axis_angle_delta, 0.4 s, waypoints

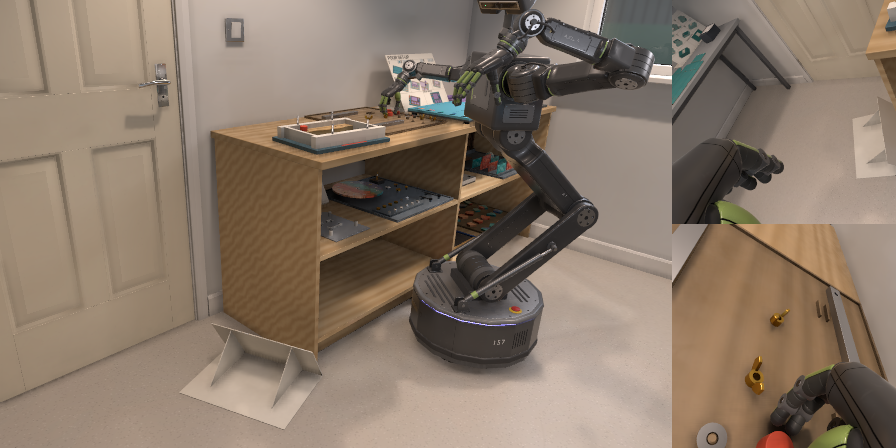R 263 -642 845, 0 0 -100, 94 33 0, 38, tips 15 21 124, 24 73 125, 6 74 125, -10 40 66, -21 39 59. L 281 431 1058, 0 1 -100, -100 0 0, 96, tips 15 12 123, 21 -106 124, 4 -106 125, -13 -107 122, -28 -104 102. Base. Camera 840 1793 1254, -13 -92 -37, -99 12 3

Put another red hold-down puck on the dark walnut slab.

right position: 0.0 0.0 0.0; gripper: 2.7; thumb: 0.0 0.6 0.0; index: 0.0 -0.5 0.0; middle: 0.0 -0.5 0.0; ring: 0.0 0.0 0.0; little: 0.1 0.0 -0.1
left position: 0.0 0.0 0.0
base: 0.0 0.0 0.0
